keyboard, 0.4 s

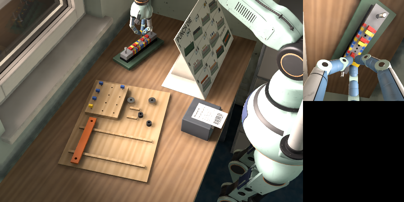R -28 1034 1301, 0 100 -1, -76 1 65, 6, tips 0 -10 146, 10 6 146, -10 6 146. Base. Camera 1149, 1 75 66, 100 -1 0

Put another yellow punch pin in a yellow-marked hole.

> f12 s3 x6
